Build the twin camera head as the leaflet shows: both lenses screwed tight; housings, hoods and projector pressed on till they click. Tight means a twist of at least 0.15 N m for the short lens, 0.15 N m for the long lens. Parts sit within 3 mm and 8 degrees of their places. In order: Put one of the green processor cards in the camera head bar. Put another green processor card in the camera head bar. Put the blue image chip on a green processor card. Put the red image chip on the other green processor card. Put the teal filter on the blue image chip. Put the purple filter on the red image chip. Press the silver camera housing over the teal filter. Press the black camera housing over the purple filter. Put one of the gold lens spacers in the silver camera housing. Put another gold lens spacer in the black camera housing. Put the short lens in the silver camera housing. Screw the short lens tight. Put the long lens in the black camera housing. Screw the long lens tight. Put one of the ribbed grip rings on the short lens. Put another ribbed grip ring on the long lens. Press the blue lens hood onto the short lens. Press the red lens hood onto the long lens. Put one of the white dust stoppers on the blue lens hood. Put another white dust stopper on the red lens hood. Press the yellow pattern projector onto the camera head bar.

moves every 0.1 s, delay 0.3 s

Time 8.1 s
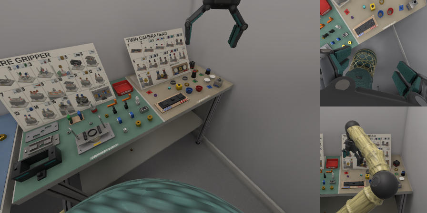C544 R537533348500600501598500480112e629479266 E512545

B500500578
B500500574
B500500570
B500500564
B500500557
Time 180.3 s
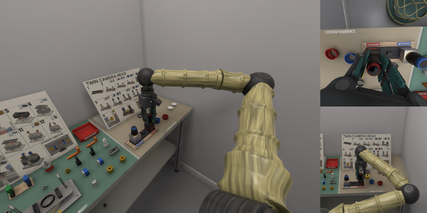C531 R484603386499600500413499451032e603550376 E459531

R500500500500551500500
R500501500500551500500
R499500499501552499500e500495499
R499500499501552499500
R499500500500551500500
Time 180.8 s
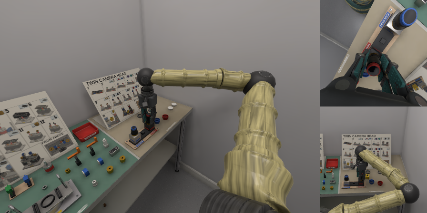C531 R484603386499600500406500535032e603549376 E459531

R500500500500551500500e500497499
R500500499501552500500
R500500499501552500500
R499500500500552500500e498496499
R499500500500551500500
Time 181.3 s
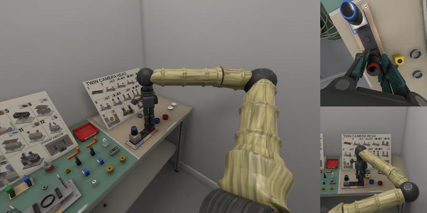C531 R484603386500600500475500597032e603546375 E459531

R500500500500551500500
R500500499501552500500e499494498
R499500499501552499500
R499500500500551499500e499494499
R500500500500549500500
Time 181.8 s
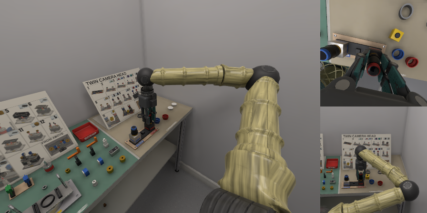C531 R484603386500600500566500575032e603543374 E459531

R500500500500537500500
R500500500501523500510
R499500500501511500508
hold
hold
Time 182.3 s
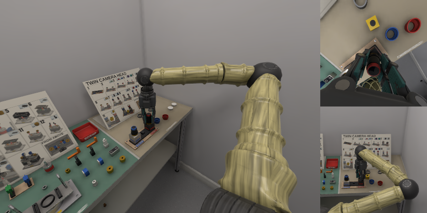C531 R484603386500600499600500498032e603540373 E459531

R500499499500497500500
R500499499500479500500
R500500499499460500500e500508503
R500500500499451500500
R500500500500449500500
